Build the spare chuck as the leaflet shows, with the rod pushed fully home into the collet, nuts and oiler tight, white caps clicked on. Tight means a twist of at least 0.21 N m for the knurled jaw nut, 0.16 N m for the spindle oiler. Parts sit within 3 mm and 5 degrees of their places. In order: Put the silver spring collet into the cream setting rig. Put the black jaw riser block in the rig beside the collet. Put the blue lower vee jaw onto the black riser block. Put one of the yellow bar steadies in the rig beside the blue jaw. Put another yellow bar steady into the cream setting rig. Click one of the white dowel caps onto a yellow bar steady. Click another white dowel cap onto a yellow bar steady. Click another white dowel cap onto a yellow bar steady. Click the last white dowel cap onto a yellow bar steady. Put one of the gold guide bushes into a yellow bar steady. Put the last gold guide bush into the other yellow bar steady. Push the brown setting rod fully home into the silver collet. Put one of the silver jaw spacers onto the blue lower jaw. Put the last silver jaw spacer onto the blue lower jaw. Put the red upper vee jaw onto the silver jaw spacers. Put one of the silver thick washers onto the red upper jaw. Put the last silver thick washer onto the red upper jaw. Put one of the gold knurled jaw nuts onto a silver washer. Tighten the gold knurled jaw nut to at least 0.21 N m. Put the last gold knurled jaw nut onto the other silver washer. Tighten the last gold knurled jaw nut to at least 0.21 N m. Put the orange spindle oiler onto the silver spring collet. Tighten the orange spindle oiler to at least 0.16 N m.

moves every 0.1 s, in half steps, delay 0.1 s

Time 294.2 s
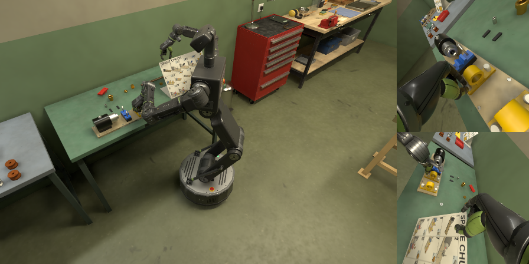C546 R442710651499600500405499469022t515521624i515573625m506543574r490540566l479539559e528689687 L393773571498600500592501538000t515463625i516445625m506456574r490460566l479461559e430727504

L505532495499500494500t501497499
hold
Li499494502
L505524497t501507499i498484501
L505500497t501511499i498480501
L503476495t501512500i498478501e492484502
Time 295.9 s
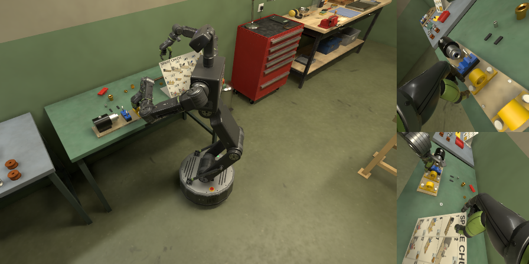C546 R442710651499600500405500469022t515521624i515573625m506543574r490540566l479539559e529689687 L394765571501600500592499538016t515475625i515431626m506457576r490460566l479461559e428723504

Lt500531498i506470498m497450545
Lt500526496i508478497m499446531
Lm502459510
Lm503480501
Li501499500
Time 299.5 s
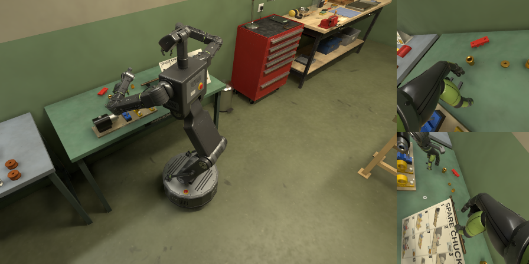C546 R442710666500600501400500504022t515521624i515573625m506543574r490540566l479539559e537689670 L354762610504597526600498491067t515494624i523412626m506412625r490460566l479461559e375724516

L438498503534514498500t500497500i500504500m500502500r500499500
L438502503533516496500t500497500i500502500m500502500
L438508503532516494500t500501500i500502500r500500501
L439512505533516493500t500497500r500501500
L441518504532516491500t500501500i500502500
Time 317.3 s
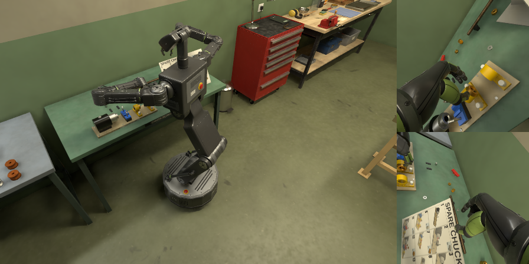C546 R442710667500600500400500504022t515521624i515573625m506543574r490540566l479539559e537688670 L393752581485599492542500409028t514475624i524433626m506433625r490460566l479461560e367688500

L455428432503498493500
L453430430503498493500
L453432430503498493500
L452434431503498493500
L452436431501498494500
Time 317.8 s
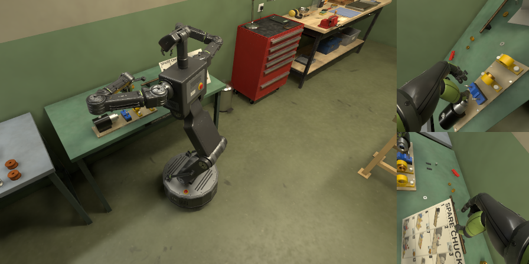C546 R442710666500600500400500504022t515521624i515573625m506543574r490540566l479539559e537689670 L380733563491599496544500410026t515474624i524433626m506433625r490460566l479461560e377681468

L450440428501498494500
L449442426503498493500
L448444424503498493500
L448446424503498493500
L448448424503498493500
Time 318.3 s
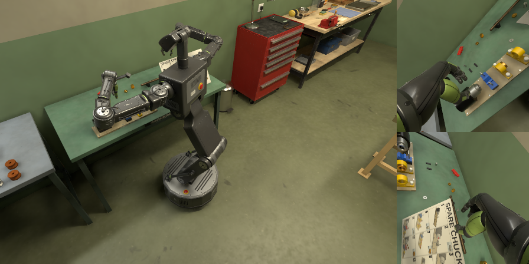C546 R442710666500600500400500504022t515521624i515573625m506543574r490540566l479539559e537689670 L365718543497600499546500411026t515474624i524433626m506433625r490460566l479461560e391684448

L456454433501500494500
L464464447501500494500
L479478466
hold
L501496497
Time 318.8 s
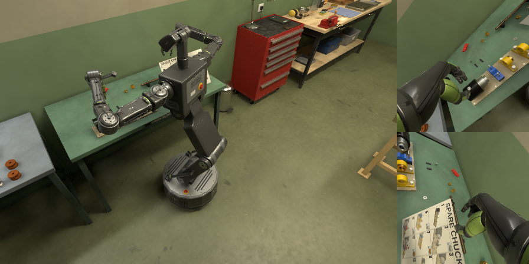C546 R442710666500600501400500504022t515521624i515573625m506543574r490540566l479539559e537689670 L357710532500600500547500412026t515474624i524433626m506433625r490460566l479461560e396686444

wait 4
L503498501
hold
hold
hold
Rt500498501i500503501m500500502
Rt500490502i501509502m499502516r500499506l501499503
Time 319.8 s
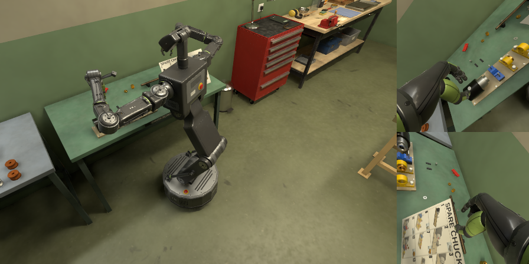C546 R442710666500600501400500504023t515520624i515573625m506543574r490540566l479539559e537689670 L357710532500600500547500412026t515474624i524433626m506433625r490460566l479461560e396686444

Rt500479501i502521501m498520539r499505532l502497517
Rt500473498i504523499m498543545r497534553l498515542
Rt500478497i504518498m499552531r495562545l493550543
Ri503512498m500537511r497555522l492562523
Rm500520500r502529503l494545501
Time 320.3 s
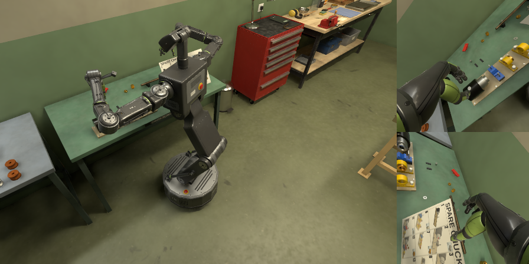C546 R442710666500600501400500504090t515490624i520601625m504590626r486585623l474570609e537689670 L357710532500600500547500412026t515474624i524433626m506433625r490460566l479461560e396686444

Ri501503499m500511499r502514498l499521493
Rt500501501i501498501m500498500r501504498l500501500
R508498505500506496500t500513501i500488500m500487500r500492498l501490504
R516498514497516492500t500511501m500488500l500489504
R523498521497524488500t500512500i500490499m500488500r500489500l501491503
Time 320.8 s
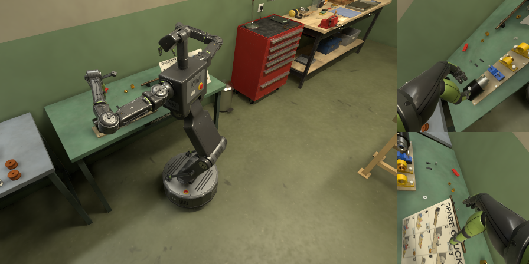C546 R443710667502600500400502507083t515496625i521595626m504594625r487598622l472593608e536688671 L357710532500600500547500412026t515474624i524433626m506433625r490460566l479461560e396686444

R529498527495530484500t500511500i500489500m500488500r500487500l500486501
R529498527494532483500t500512500i500487500m500488500r500487500l500487500
R530500528497532483500t500512500i500487500m500488500r500488500l500490499
R530502528495532484500t500510500i500488500m500488500r500488500
R530504528492532484500t500510500i500495500m500495500r500489500l500496500
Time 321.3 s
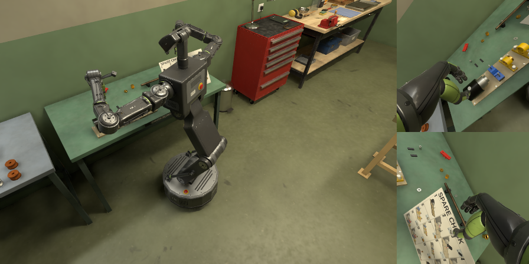C546 R451710675515599493408517535047t515514624i521577625m504575625r487579622l472575609e535688671 L357710532500600500547500412026t515474624i524433626m506433625r490460566l479461560e396686444

R529506527492530484500t500509500i500495500m500496500r500495500
R529508527492530484500t500501500i500498500r500497500
R530510528490530485500t500501500i500499500m500499500
R528514530490530485500t500503500i500499500m500499500
R530516528489532486500t500502500
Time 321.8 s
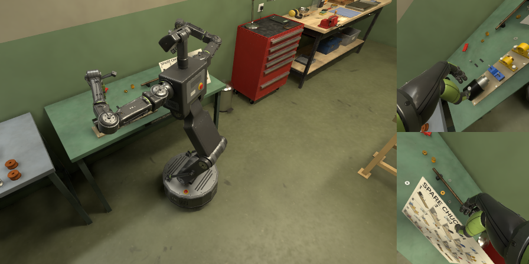C546 R459713682526594478425534558034t515521625i521571625m504570625r487570622l472572609e534688671 L357710532500600500547500412026t515474624i524433626m506433625r490460566l479461560e396686444

R529516527489532486500t500504499i500498500m500499500
R525512524491526489500t500501500i500499500
R520510520492520491500
R515506512496514493500
R507500503m500501500
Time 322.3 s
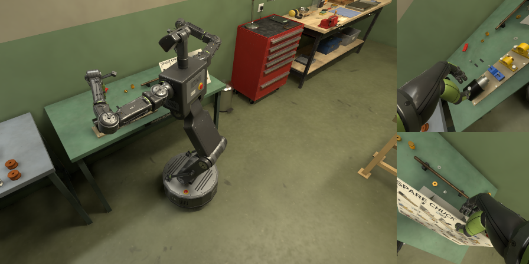C546 R465717689528588463446547570030t515524624i521569625m504569625r487570622l472572609e534689672 L357710532500600500547500412026t515474624i524433626m506433625r490460566l479461560e396686444

hold
hold
hold
R508518490
R513538483
R515544479
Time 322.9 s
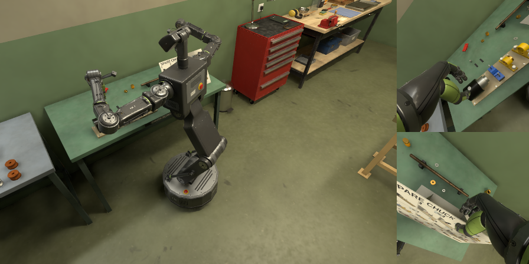C546 R466720688528588463447547571030t515524625i521569625m504570625r487570622l472572609e537689670 L357710532500600500547500412026t515474624i524433626m506433625r490460566l479461560e396686444

R514538481
R510522489
R502506496
hold
Rt500506500i500495500m500495500r500495500l500495500
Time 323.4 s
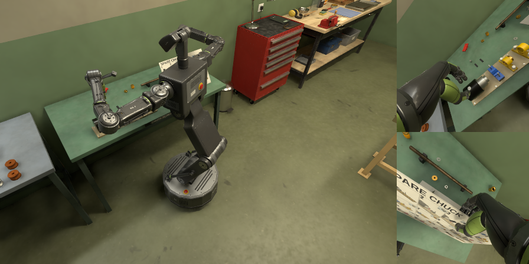C546 R469726685528588463447547571030t515524625i521569625m504570625r487570622l472572609e540690669 L357710532500600500547500412026t515474624i524433626m506433625r490460566l479461560e396686444

hold
Rt500506500i500495500m500495500r500495500l500495500
Rt500505500i500495500m500495500r500495500l500495500
Rt500505500i500495500m500495500r500495500l500495500
Rt500505500i500495500m500495500r500495500l500495500
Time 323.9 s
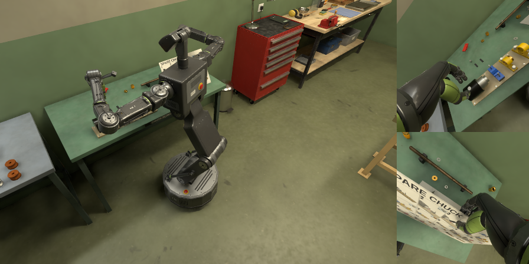C546 R468726685528588462447547571015t515532625i521562625m504562625r487562622l472564609e540690669 L357710532500600500547500412026t515474624i524433626m506433625r490460566l479461560e396686444

Rt500505500i500495500m500495500r500495500l500495500
Rt500505500i500495500m500495500r500495500l501495500
Rt500505500i500495500m500495500r500495500l501495500
Rt500505500i500494500m500495500r500495500l500495500
Rt500502500i500497500m500499500r500494500l500494500
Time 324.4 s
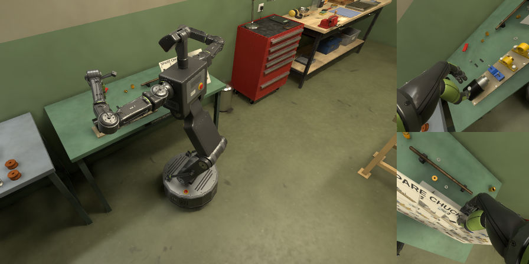C546 R468726685528588463447547571001t515539625i521555626m504555626r487555622l473556609e540690669 L357710532500600500547500412026t515474624i524433626m506433625r490460566l479461560e396686444

Rt501513495i500494497m500498498r501498499
Rt503525488i499489494m500495496r501496498
Rt504533483i499486493m500493496r501495498
Rt503531485r501496498l501497499
Rt503529486i499484493r501495498
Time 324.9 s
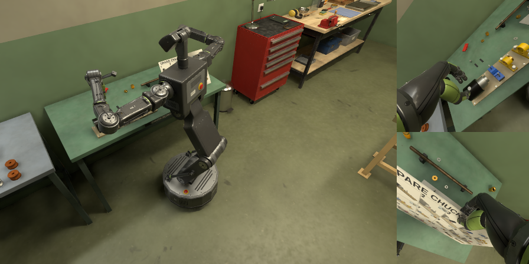C546 R468726685528588462447547570000t516541624i521554625m504553624r487553622l472552610e540690669 L357710532500600500547500412026t515474624i524433626m506433625r490460566l479461560e396686444

hold
R502498499r500496498
R503498501
hold
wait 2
R521498515
